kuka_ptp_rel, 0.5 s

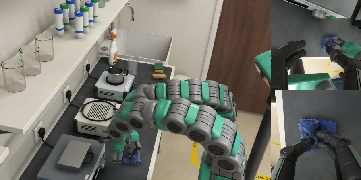R joints -1 7 -21 23 40 26 -18, 495 -49 40, -16 -6 -98, 93 32 -17, 0, tips 0 -8 146, 12 7 147, -12 6 147. L joints -8 2 8 25 2 21 111, 521 106 172, 10 -33 -94, 27 -90 34, 41, tips 0 30 145, 12 -29 147, -12 -29 146. Camera 218 1109 1170, 20 -82 -53, -96 -28 7

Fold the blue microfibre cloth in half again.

R: GRIP(45.8)
R: SET_thumb({thumb_x 0.0, thumb_y -42.2, thumb_z 12.2})
R: SET_index({index_x 0.0, index_y 36.5, index_z 8.1})
R: SET_middle({middle_x 0.0, middle_y 37.0, middle_z 8.1})
L: GRIP(41.3)
